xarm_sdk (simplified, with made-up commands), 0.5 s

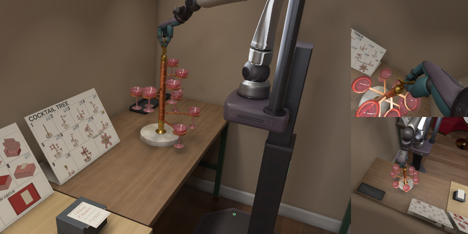R 507 9 496, 8 3 -100, 99 -6 8, 0, tips 15 39 123, 23 50 125, 6 50 124, -10 43 56, -22 41 51. Base. Camera -151 1326 775, 37 -84 -41, -90 -42 6
arm.set_servo_cartesian([507.0, 9.3, 495.9, 175.6, -1.9, 86.4])
arm.set_gripper_position(0)
arm.move_thumb(14.8, 38.6, 123.4)
arm.move_index(23.1, 49.6, 124.7)
arm.move_middle(5.9, 50.1, 124.0)
arm.move_ring(-10.4, 43.4, 55.9)
arm.move_little(-21.6, 41.4, 50.9)
base.move(0.0, 0.0, 0.0)

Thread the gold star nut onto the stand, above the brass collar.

arm.set_servo_cartesian([506.5, 8.1, 496.1, 175.7, -1.9, 66.2])
arm.move_thumb(17.8, 64.5, 111.0)
arm.move_index(20.0, 38.0, 119.3)
arm.move_middle(4.8, 37.0, 116.2)
arm.move_ring(-10.7, 42.8, 55.6)
arm.move_little(-21.2, 40.6, 51.7)
base.move(0.0, 0.1, 0.0)
